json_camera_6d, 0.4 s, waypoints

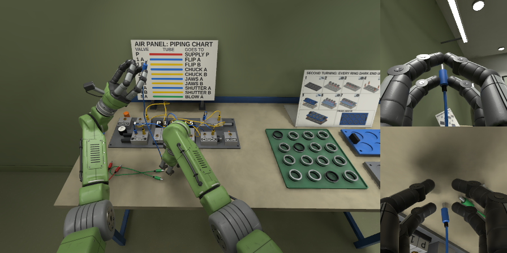R -77 171 808, -13 58 81, -64 57 -51, 21, tips 19 -19 147, 18 18 147, -18 19 146, -18 -19 147. L -153 -169 538, 68 -64 -34, 37 71 -60, 0, tips 18 6 146, 18 -6 146, -18 -12 146, -18 13 146. Base. Head 0 46. Camera 741, 0 -70 -72
{"right": {"position": [-0.077, 0.171, 0.808], "rotation": [0.757, 0.584, -0.294, -0.641, 0.571, -0.513], "gripper": 0.021, "thumb": [0.019, -0.019, 0.147], "index": [0.018, 0.018, 0.147], "middle": [-0.018, 0.019, 0.146], "ring": [-0.018, -0.019, 0.147]}, "left": {"position": [-0.153, -0.169, 0.538], "rotation": [-0.628, -0.284, -0.724, 0.370, 0.710, -0.599], "gripper": 0.000, "thumb": [0.018, 0.006, 0.146], "index": [0.018, -0.006, 0.146], "middle": [-0.018, -0.012, 0.146], "ring": [-0.018, 0.013, 0.146]}, "base": [0.000, 0.000, 0.000], "head": [0.000, 0.798]}

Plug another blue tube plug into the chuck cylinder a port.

{"right": {"position": [-0.103, 0.161, 0.825], "rotation": [0.775, 0.482, -0.409, -0.630, 0.642, -0.437], "gripper": 0.021, "thumb": [0.019, -0.019, 0.147], "index": [0.018, 0.018, 0.147], "middle": [-0.018, 0.019, 0.146], "ring": [-0.018, -0.019, 0.146]}, "left": {"position": [-0.153, -0.169, 0.538], "rotation": [-0.628, -0.284, -0.724, 0.370, 0.710, -0.599], "gripper": 0.001, "thumb": [0.018, 0.003, 0.144], "index": [0.018, -0.002, 0.144], "middle": [-0.018, -0.004, 0.144], "ring": [-0.018, 0.005, 0.144]}, "base": [0.000, 0.000, 0.000], "head": [0.000, 0.799]}
